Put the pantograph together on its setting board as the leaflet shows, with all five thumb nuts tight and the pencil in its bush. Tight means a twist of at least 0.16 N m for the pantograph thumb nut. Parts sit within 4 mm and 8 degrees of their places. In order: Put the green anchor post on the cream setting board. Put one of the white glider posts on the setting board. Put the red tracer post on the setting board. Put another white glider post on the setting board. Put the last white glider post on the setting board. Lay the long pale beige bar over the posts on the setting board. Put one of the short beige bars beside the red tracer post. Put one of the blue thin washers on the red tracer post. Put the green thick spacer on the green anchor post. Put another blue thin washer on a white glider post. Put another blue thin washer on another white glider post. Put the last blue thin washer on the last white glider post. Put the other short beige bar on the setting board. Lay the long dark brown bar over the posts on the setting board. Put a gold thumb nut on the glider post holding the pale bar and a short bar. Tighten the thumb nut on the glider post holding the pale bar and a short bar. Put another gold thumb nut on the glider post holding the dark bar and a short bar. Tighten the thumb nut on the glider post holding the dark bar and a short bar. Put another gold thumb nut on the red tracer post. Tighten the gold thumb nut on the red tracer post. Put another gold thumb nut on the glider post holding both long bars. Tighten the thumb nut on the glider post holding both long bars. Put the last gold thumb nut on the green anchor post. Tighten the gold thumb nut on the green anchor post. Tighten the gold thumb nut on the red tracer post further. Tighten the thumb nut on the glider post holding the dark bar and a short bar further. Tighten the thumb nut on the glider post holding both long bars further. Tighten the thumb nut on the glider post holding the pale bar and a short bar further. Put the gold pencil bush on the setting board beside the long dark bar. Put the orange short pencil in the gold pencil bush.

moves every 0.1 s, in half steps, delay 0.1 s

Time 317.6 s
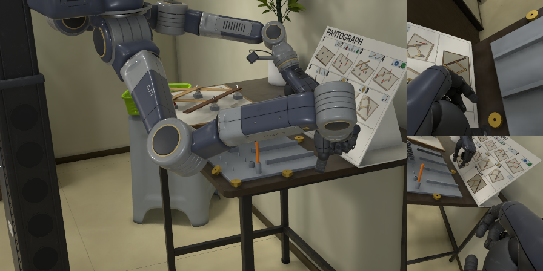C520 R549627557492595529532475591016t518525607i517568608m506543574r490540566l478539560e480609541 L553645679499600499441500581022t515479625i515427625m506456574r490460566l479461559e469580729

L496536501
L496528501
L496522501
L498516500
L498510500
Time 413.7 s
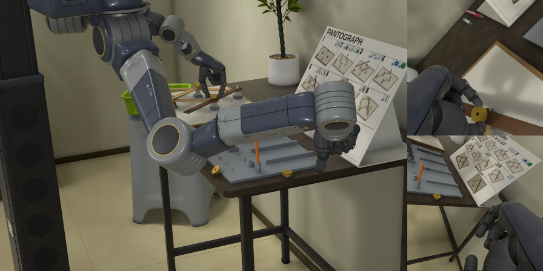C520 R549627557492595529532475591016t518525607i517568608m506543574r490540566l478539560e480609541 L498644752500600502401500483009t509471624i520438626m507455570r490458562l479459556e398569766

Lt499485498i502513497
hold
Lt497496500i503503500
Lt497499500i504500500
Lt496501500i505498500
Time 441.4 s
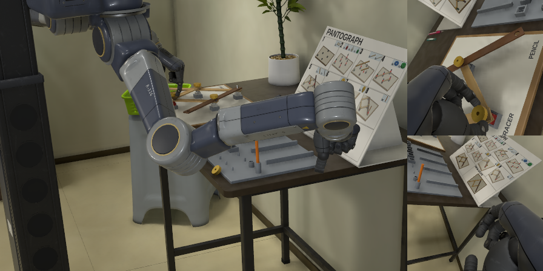C520 R549627557492595529532475591016t518525607i517568608m506543574r490540566l478539560e480609541 L465644761501600499406501534011t514472624i516435626m506455563r490457557l478459552e368573756

Lt501502500r500500502
Lm500500502r500500502l501500502
Lt502499500i500501500
Lt501495499i500505499m500500502r500500501
Lt501489499i501511499r500500501l500500501
Lt501487498i502514498
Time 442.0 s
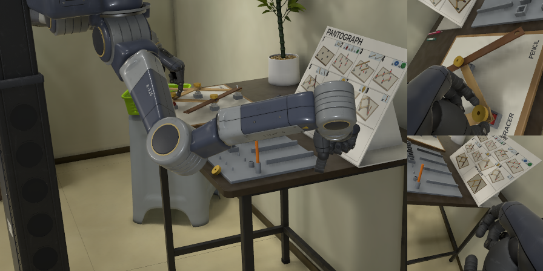C520 R549627557492595529532475591016t518525607i517568608m506543574r490540566l478539560e480609541 L465644762501600499406501534013t516473624i515434625m506456567r490458560l478460555e368573756

Lt498489498i502512498m500500501
Lt497490498r500500501
Lt496489498i503511497
Lt496488497i504512496
Lt496487497i505512496
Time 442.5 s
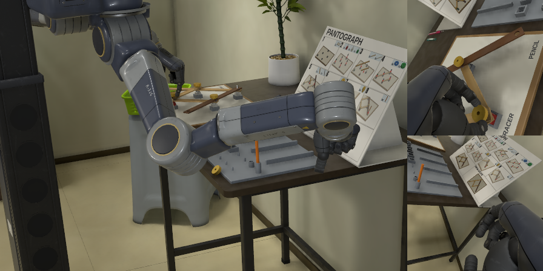C520 R549627557492595529532475591016t518525607i517568608m506543574r490540566l478539560e480609541 L465644761501600499406501534010t513471625i516436626m506456569r490458561l478460556e368573756

Lt496486497i504513496m500500501
Lt498485498i504513497
Lt499485498i502513497
Li501513497
Lt497497500i503503500l501500501
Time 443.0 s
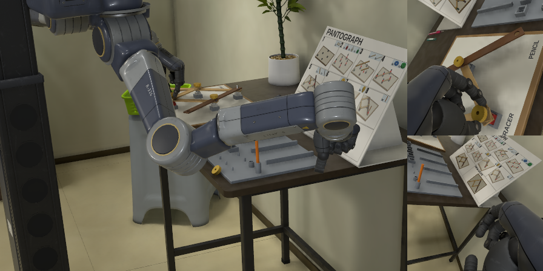C520 R549627557492595529532475591016t518525607i517568608m506543574r490540566l478539560e480609541 L465644761501600499406501534004t504467624i526440626m506456569r490458562l478460556e368573756

Lt495501500i504500500
Lt496502500i503498500
Lt500505500i499495500
Lt508507500i492492500
Lt514508500i486492500
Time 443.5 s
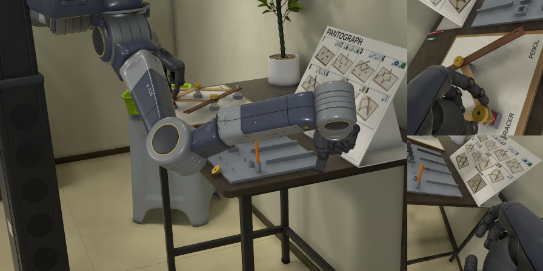C520 R549627557492595529532475591016t518525607i517568608m506543574r490540566l478539560e480609541 L465644762501600499406501534005t498467624i530440626m506456569r490458562l479460556e368573756

Lt515506500i487495500
Lt510500499i492501499
Lt505493499i498508499
Lt502488498i501513498
Lt498488498i501512498
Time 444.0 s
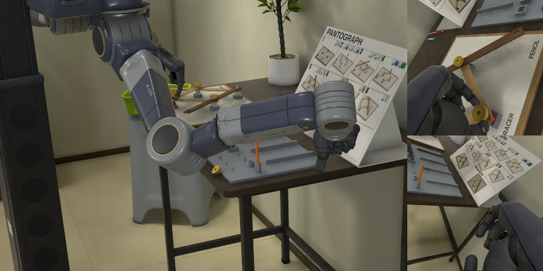C520 R549627557492595529532475591016t518525607i517568608m506543574r490540566l478539560e480609541 L465644762501600499406501534011t515472624i515435626m506456569r490458562l479460556e368573756

hold
Lt497489498i502511497
Lt497488497i504512496
Lt496488497i505512496
Lt496486497i505513496
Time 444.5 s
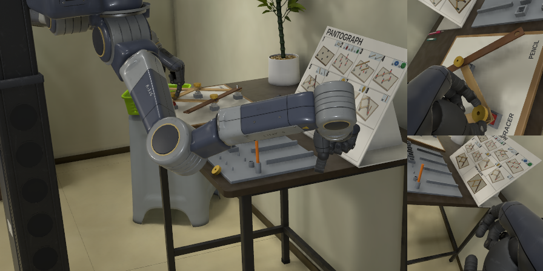C520 R549627557492595529532475591016t518525607i517568608m506543574r490540566l478539560e480609541 L465644761501600499406501534010t511471624i517437626m506456570r490458562l479460556e368573756

Lt498486498i505513497
Lt499485498i503513497
Li501513497
Lt497496500i503503500
Lt496499500i503501500
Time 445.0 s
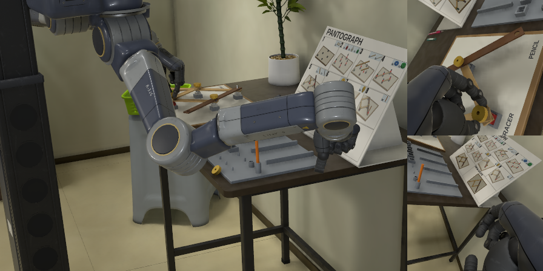C520 R549627557492595529532475591016t518525607i517568608m506543574r490540566l478539560e480609541 L465644761501600499406501534002t502466624i527441626m506456570r490458562l479460556e368573756

Lt495501500i504499500
Lt498503500i501497500
Lt505507500i496493500
Lt512509500i488492500
Lt516507500i485493500
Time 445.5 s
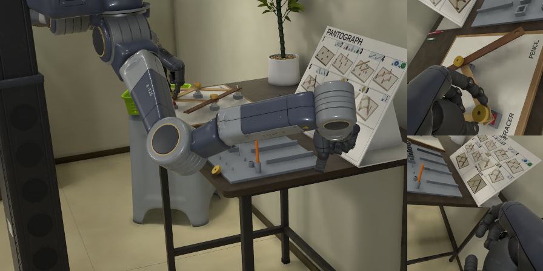C520 R549627557492595529532475591016t518525607i517568608m506543574r490540566l478539560e480609541 L465644762501600499406501534008t501469625i528437626m506456570r490458562l479460556e368573756

Lt512503499i489498499
Lt507496499i496505499
Lt502489498i500511498
Lt501487498i501513498
Lt498489498i501511498
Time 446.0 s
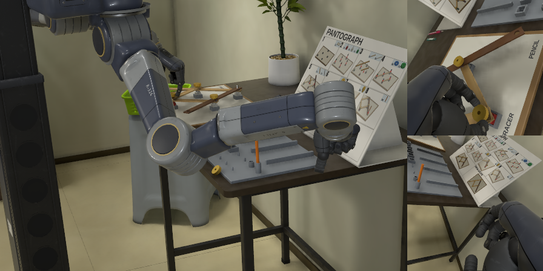C520 R549627557492595529532475591016t518525607i517568608m506543574r490540566l478539560e480609541 L465644762501600499406501534011t515472624i515435626m506456569r490458562l479460556e368573756

Li502511497
Lt497489498i504512497
Lt497488498i505512497
Lt496487498i505512497
Lt496486497i504513496
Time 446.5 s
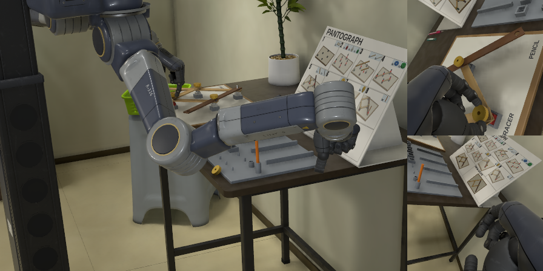C520 R549627557492595529532475591016t518525607i517568608m506543574r490540566l478539560e480609541 L465644762501600499406501534009t510470625i519437626m506456569r490458562l479460556e368573756

Lt498485498i503514497
Lt500485498
Lt501486498i500513496
Lt496498499i503502499
Lt495501499i505500499
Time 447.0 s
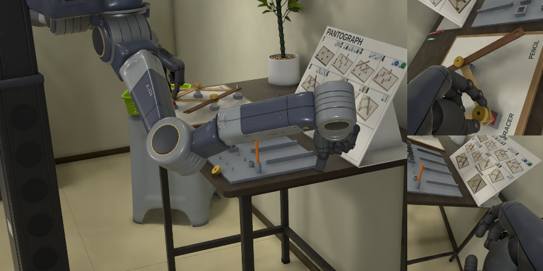C520 R549627557492595529532475591016t518525607i517568608m506543574r490540566l478539560e480609541 L465644761501600499406501534001t502465624i527441626m506456569r490458562l479460556e368573756

Lt496503500i503498500
Lt502506500i498495500
Lt509508500i491492500
Lt516508500i486492500
Lt514504500i487496500
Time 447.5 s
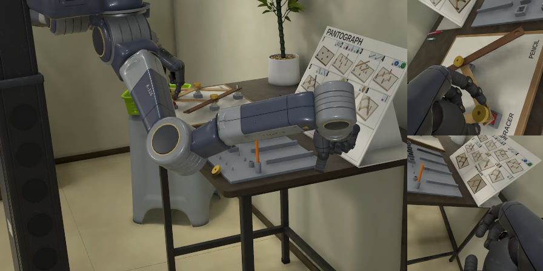C520 R549627557492595529532475591016t518525607i517568608m506543574r490540566l478539560e480609541 L465644762501600499406501534011t504471624i525435626m506456569r490458562l479460556e368573756

Lt509499500i493502500
Lt504492499i499509499
Lt501487498i501513498
Lt498488498i501512498
Li502511497
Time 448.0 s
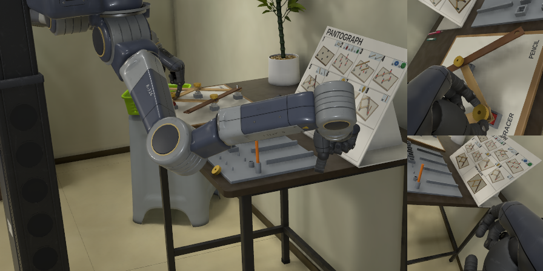C520 R549627557492595529532475591016t518525607i517568608m506543574r490540566l478539560e480609541 L465644762501600499406501534010t515471624i515436626m506456569r490458562l479460556e368573756

Lt497489497
Lt497489497i504512496
Lt497487497i505512496
Lt497486498i505513497
Lt497486498i504513497
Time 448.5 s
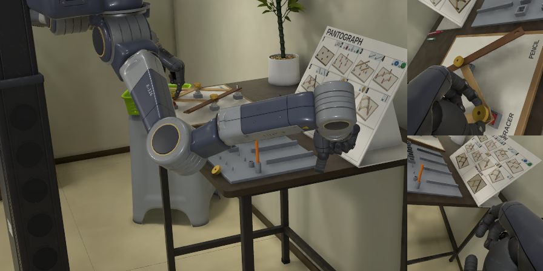C520 R549627557492595529532475591016t518525607i517568608m506543574r490540566l478539560e480609541 L465644762501600499406501534009t509470624i520437626m506456570r490458562l479460556e368573756

Lt499485498i502514497
Lt501486498
Lt497497500i503503500
Lt496500500i504500500
Lt496501500i505499499
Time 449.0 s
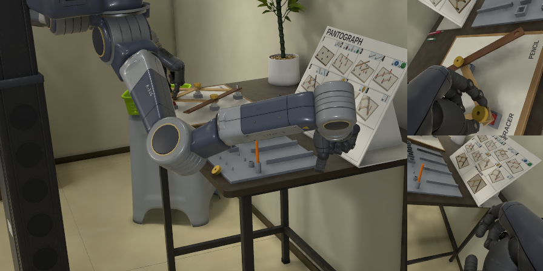C520 R549627557492595529532475591016t518525607i517568608m506543574r490540566l478539560e480609541 L465644761501600499406501534002t501466624i528441626m506456570r490458562l479460556e368573756

Lt499504500i501496499
Lt506507500i494493500
Lt513508500i487492500
Lt516507500i486494500
Lt511502499i490500499
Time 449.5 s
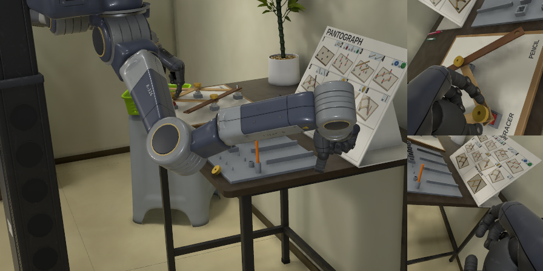C520 R549627557492595529532475591016t518525607i517568608m506543574r490540566l478539560e480609541 L465644762501600499406501534013t507473625i522433626m506456570r490458562l479460556e368573756

Lt506494499i497506499
Lt502488498i501512498
Lt501487498i502512498
Lt498489498i501511498
Lt497490497i502511497
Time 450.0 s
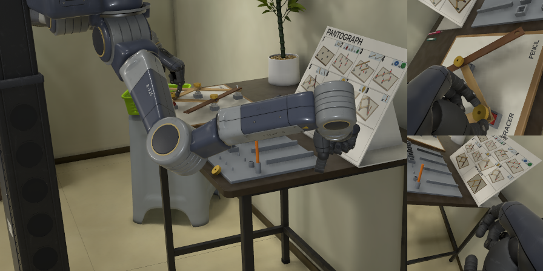C520 R549627557492595529532475591016t518525607i517568608m506543574r490540566l478539560e480609541 L465644762501600499406501534010t515471624i516436626m506456569r490458562l479460556e368573756

Lt496489497i503512497
Lt496488497i504512497
Lt496487498i504513497
Lt497486498i504513497
Lt498485498i503514497
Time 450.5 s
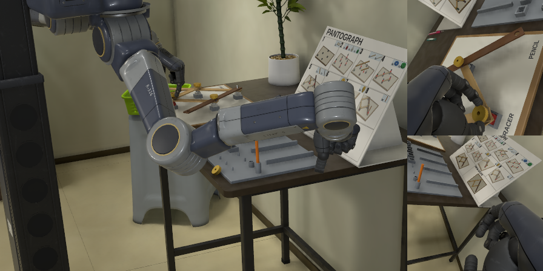C520 R549627557492595529532475591016t518525607i517568608m506543574r490540566l478539560e480609541 L465644761501600499406501534008t508470624i521438626m506456569r490458562l479460556e368573756

Lt500485498i502513497
Li500513496
Lt496498499i504502499
Lt495501500i505499500
Lt497503500i503497500
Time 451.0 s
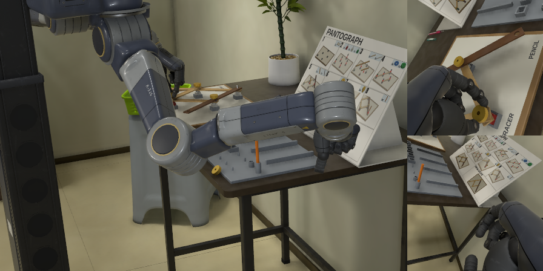C520 R549627557492595529532475591016t518525607i517568608m506543574r490540566l478539560e480609541 L465644761501600499406501534002t501465624i528442626m506456569r490458562l479460556e368573756

Lt503506500i497494500
Lt511508500i489492500
Lt516508500i485493500
Lt513504500i488497500
Lt507497499i494503499
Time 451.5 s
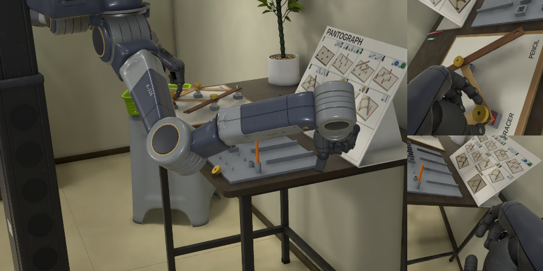C520 R549627557492595529532475591016t518525607i517568608m506543574r490540566l478539560e480609541 L465644762501600499406501534015t511474625i519433626m506456569r490458562l479460556e368573756

Lt503490498i499510498
L498500500t501487498i501513498
Lt499489498i502512498
Lt498489497
Lt497489497i503512496
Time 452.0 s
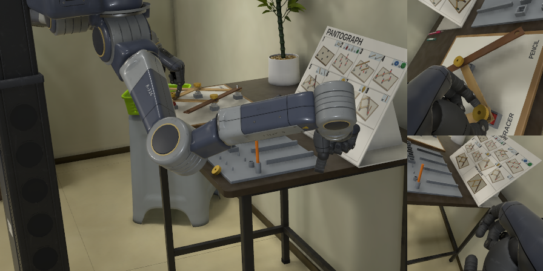C520 R549627557492595529532475591016t518525607i517568608m506543574r490540566l478539560e480609541 L465644762501600499406501534010t514471624i515436626m506456569r490458562l479460556e368573756

Lt496488497i504512496
Lt496487498i505512497
Lt497486498i505513497
Lt498485498i504513497
Lt500485498i502513497
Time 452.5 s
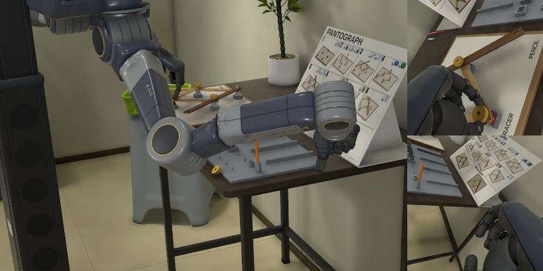C520 R549627557492595529532475591016t518525607i517568608m506543574r490540566l478539560e480609541 L465644761501600499406501534007t506469624i523438626m506456570r490458562l479460556e368573756

Lt501486498i500513496
Lt497498500i503502500
Lt496501500i504500500
Lt496502500i503498500
Lt500505500i499495500
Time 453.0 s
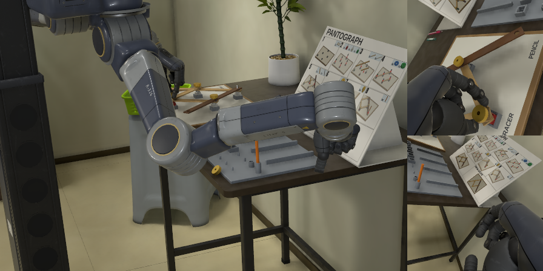C520 R549627557492595529532475591016t518525607i517568608m506543574r490540566l478539560e480609541 L465644762501600499406501534002t499466624i530441626m506456570r490458562l479460556e368573756

Lt508508500i493492500
Lt515508500i487492500
Lt515506500i486495500
Lt510500499i492501499
Lt504493499i497508499
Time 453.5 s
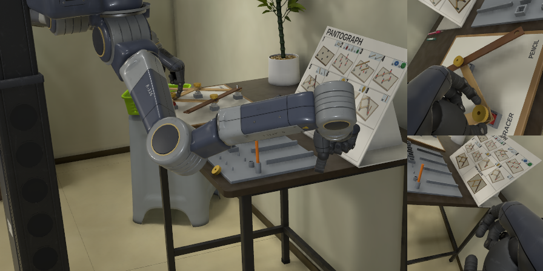C520 R549627557492595529532475591016t518525607i517568608m506543574r490540566l478539560e480609541 L465644762501600499406501534015t511474625i518432626m506456570r490458562l479460556e368573756

Lt501488498i501513498
Lt498488498i501512498
Li502511497
Lt498489498
Lt497489497i504512496
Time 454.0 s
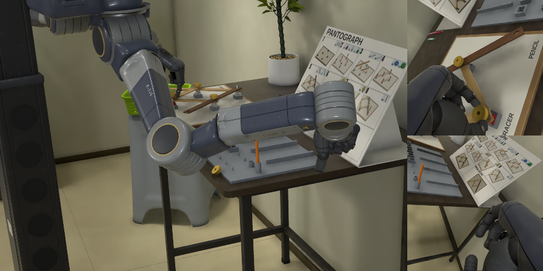C520 R549627557492595529532475591016t518525607i517568608m506543574r490540566l478539560e480609541 L465644761501600499406501534010t514471624i515436626m506456569r490458562l479460556e368573756

Lt496488497i504512496
Lt496486497i505512497
Lt497486498i504513497
Lt498485498i503513497
Lt500485498i501514497
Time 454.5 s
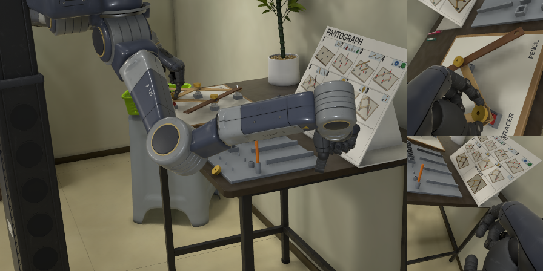C520 R549627557492595529532475591016t518525607i517568608m506543574r490540566l478539560e480609541 L465644762501600499406501534007t506469624i522438626m506456570r490458562l479460556e368573756

Lt496496500i503504500
Lt495500500i504501500
Lt495502500i505499499
Lt499503499i502497499
Lt505507500i495493500
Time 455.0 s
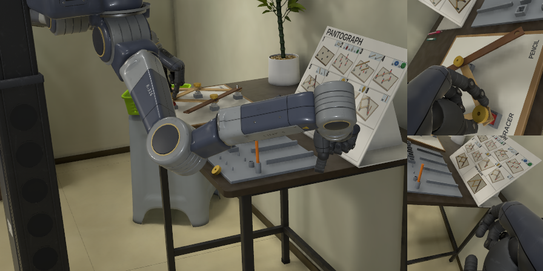C520 R549627557492595529532475591016t518525607i517568608m506543574r490540566l478539560e480609541 L465644762501600499406501534002t498466624i530441626m506456570r490458562l479460556e368573756

Lt512508500i488492500
Lt516507500i485493500
Lt513502500i490498500
Lt507496499i496505499
Lt502490498i500511498
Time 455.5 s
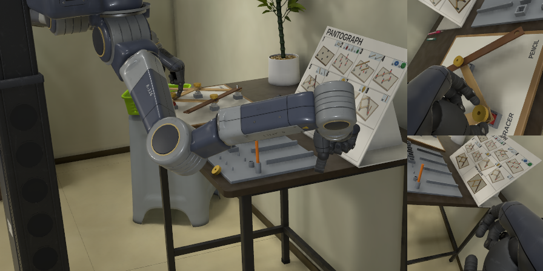C520 R549627557492595529532475591016t518525607i517568608m506543574r490540566l478539560e480609541 L465644762501600499406501534015t515474624i515432626m506456569r490458562l479460556e368573756

Lt500487498i501513498
Lt498489498
Lt497489498i502511498
Lt497489497i504512496
Lt497488497i505512496
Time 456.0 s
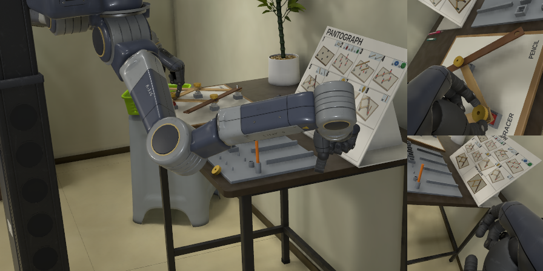C520 R549627557492595529532475591016t518525607i517568608m506543574r490540566l478539560e480609541 L465644761501600499406501534010t513471624i515436626m506456569r490458562l479460556e368573756

Lt496487497i505513496
Lt496486498i504513497
Lt498485498i503514497
Lt500485498
Lt502486498i500513496
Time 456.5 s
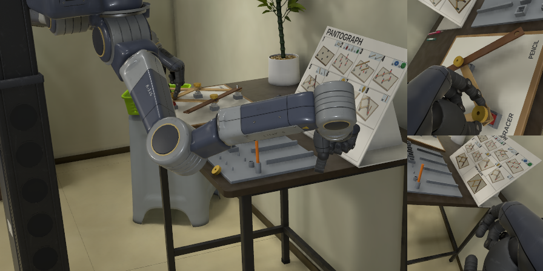C520 R549627557492595529532475591016t518525607i517568608m506543574r490540566l478539560e480609541 L465644761501600499406501534005t505468624i524439626m506456570r490458562l479460556e368573756

Lt497498500i503502500
Lt495501500i504499500
Lt496503500i503498500
Lt501506500i498495500
Lt510508500i492492500
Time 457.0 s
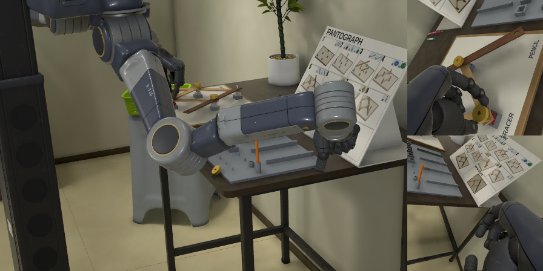C520 R549627557492595529532475591016t518525607i517568608m506543574r490540566l478539560e480609541 L465644762501600499406501534004t498467624i530440626m506456570r490458562l479460556e368573756

Lt516508500i486492500
Lt515504500i488496500
Lt509499499i493502499
Lt503492498i498509498
Lt501488498i501513498
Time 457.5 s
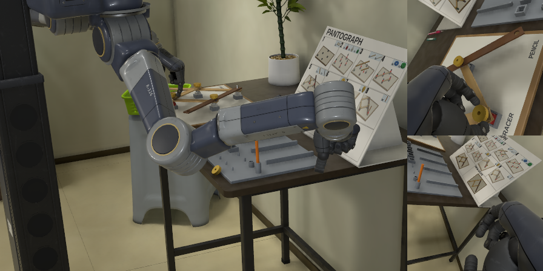C520 R549627557492595529532475591016t518525607i517568608m506543574r490540566l478539560e480609541 L465644762501600499406501534013t515473624i516434626m506456569r490458562l479460556e368573756

Lt498489498i501512498
hold
Lt497489498i503511497
Lt497488498i504512497
Lt496487497i505512496
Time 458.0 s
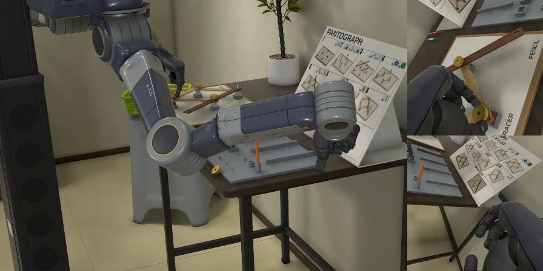C520 R549627557492595529532475591016t518525607i517568608m506543574r490540566l478539560e480609541 L465644761501600499406501534010t514471624i516436626m506456569r490458562l479460556e368573756

Lt496486497i504513496
Lt497486498i504513497
Lt499485498i503513497
Li501513497
Lt497497500i503503500
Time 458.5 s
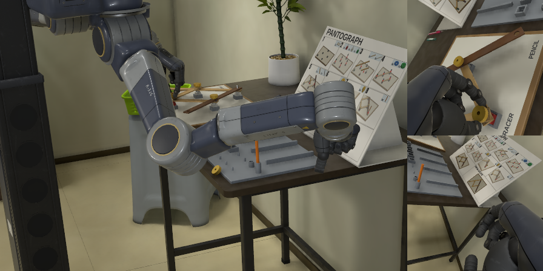C520 R549627557492595529532475591016t518525607i517568608m506543574r490540566l478539560e480609541 L465644761501600499406501534004t503467625i526440626m506456569r490458562l479460556e368573756

Lt495500500i503500500
Lt495501500i504499500
Lt499503499i500496499
Lt506507500i494493500
Lt513509500i487492500
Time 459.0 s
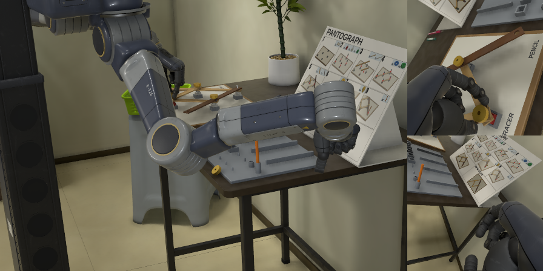C520 R549627557492595529532475591016t518525607i517568608m506543574r490540566l478539560e480609541 L465644762501600499406501534005t498467624i530439626m506456569r490458562l479460556e368573756

Lt516507500i486494500
Lt512501499i491500499
Lt506494499i497506499
Lt502489498i501512498
Lt500488498i501512498
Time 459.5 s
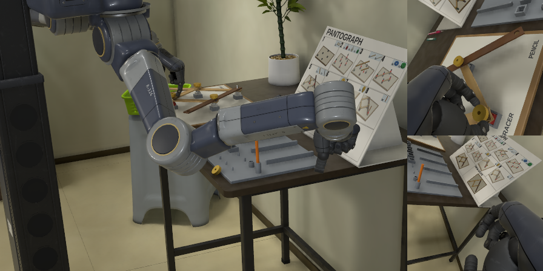C520 R549627557492595529532475591016t518525607i517568608m506543574r490540566l478539560e480609541 L465644762501600499406501534013t515473624i515434625m506456569r490458562l479460556e368573756

Lt498489498i501512498
Lt497489498i502511497
Lt497489498i504512497
Lt497488497i505512496
Lt496486497i505512496
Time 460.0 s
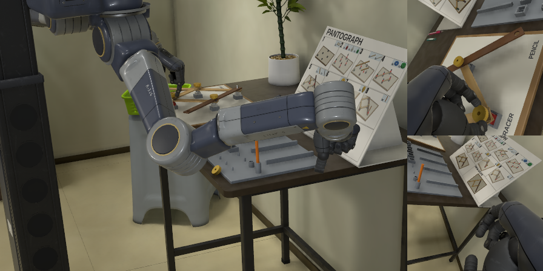C520 R549627557492595529532475591016t518525607i517568608m506543574r490540566l478539560e480609541 L465644761501600499406501534010t513471625i517436626m506456570r490458562l479460556e368573756

Lt496486498i504513497
Lt498485498i503513497
Lt500485498i501513497
Li499513496
L500502500t496499500i503501500
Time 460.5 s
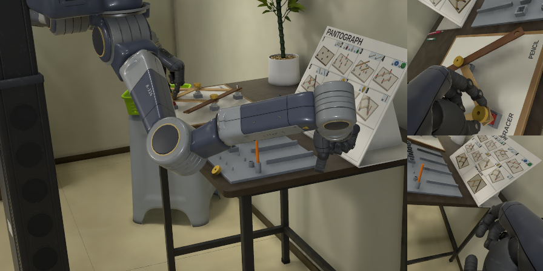C520 R549627557492595529532475591016t518525607i517568608m506543574r490540566l478539560e480609541 L465644761501600499406501534003t503466624i526441626m506456570r490458562l479460556e368573756

Lt495502500i504499500
Lt497503500i502497500
Lt503506500i497494500
Lt511508500i490492500
Lt516508500i486493500
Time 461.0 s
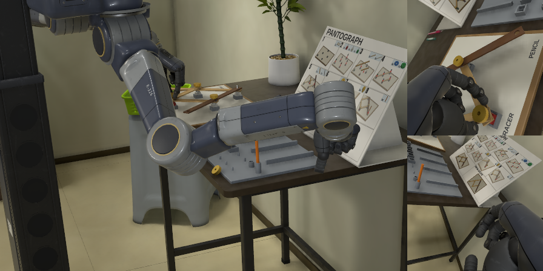C520 R549627557492595529532475591016t518525607i517568608m506543574r490540566l478539560e480609541 L465645762500600499406501534005t499468624i529439626m506456570r490458562l479460556e368573756

Lt513504500i488497500
Lt508497499i494503499
Lt503490498i499510498
Lt501487498i501513498
Lt498489498i502512498
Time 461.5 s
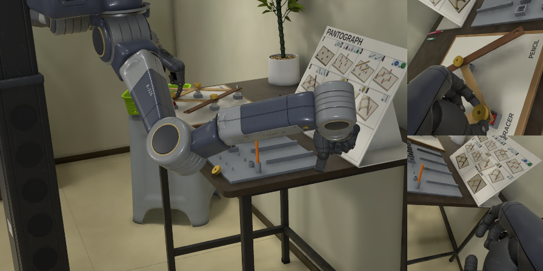C520 R549627557492595529532475591016t518525607i517568608m506543574r490540566l478539560e480609541 L465644762501600499406501534011t515472624i515435625m506456569r490458562l479460556e368573756

hold
Lt497489497i503511496
Lt497488497i504512496
Lt496487497i505512496
Lt497486498i505513497
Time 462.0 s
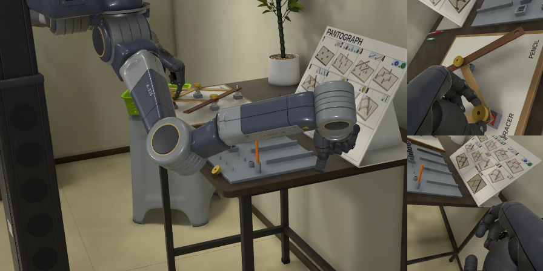C520 R549627557492595529532475591016t518525607i517568608m506543574r490540566l478539560e480609541 L465644761501600499406501534009t511471624i518437626m506456570r490458562l479460556e368573756

Lt498485498i504513497
Lt499485498i502514497
Lt501486498
Lt496497500i502503500
Lt496500500i504499500
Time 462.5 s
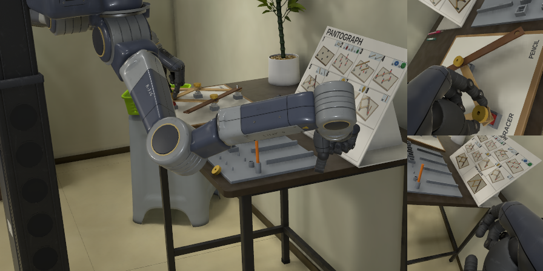C520 R549627557492595529532475591016t518525607i517568608m506543574r490540566l478539560e480609541 L465644761501600499406501534002t502466624i527441626m506456570r490458562l479460556e368573756

Lt496502500
Lt501505500i500495500
Lt508508500i493493500
Lt514508500i486492500
Lt515506500i486494500
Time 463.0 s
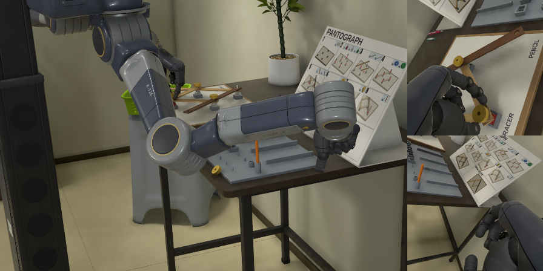C520 R549627557492595529532475591016t518525607i517568608m506543574r490540566l478539560e480609541 L465644762501600499406501534010t503471625i526436626m506456570r490458562l479460556e368573756

Lt510500499i492501499
Lt505493498i498508498
Lt502488498i501513498
Lt498488498i501512498
hold
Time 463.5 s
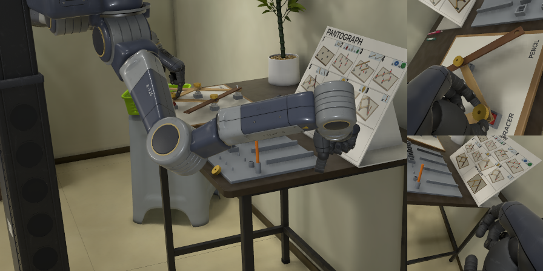C520 R549627557492595529532475591016t518525607i517568608m506543574r490540566l478539560e480609541 L465644762501600499406501534010t516471624i516436626m506456570r490458562l479460556e368573756

Lt497489498i502511497
Lt497489497i504512496
Lt496488497i505512496
Lt496486498i505512497
Lt497486498i504513497
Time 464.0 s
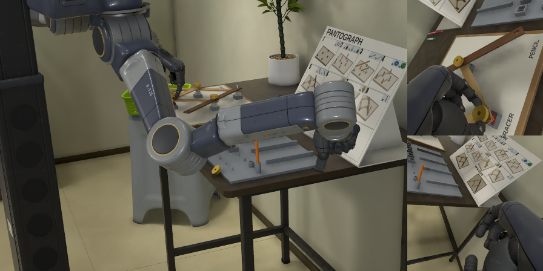C520 R549627557492595529532475591016t518525607i517568608m506543574r490540566l478539560e480609541 L465644762501600499406501534009t509470624i520437626m506456570r490458562l479460556e368573756

Lt499485498i503513497
Lt501486498i501513497
Lt497496500i503503500
Lt496499500i503501500
Lt495501500i504499500
